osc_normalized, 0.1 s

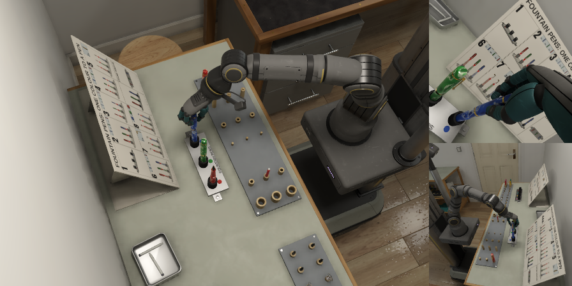R 563 -90 1021, 0 -4 -100, 100 0 0, 10, tips 14 28 105, 18 50 105, 3 51 105. Base. Camera 776 476 2148, -19 -39 -90, -92 38 3

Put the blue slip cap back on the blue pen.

[0.000, 0.001, -0.014, 0.000, 0.000, 0.000, 1.00, 0.000, 0.000, 0.000, 0.000, 0.000, 0.000, 0.000, 0.000, 0.000, 0.000, 0.000, 0.000]
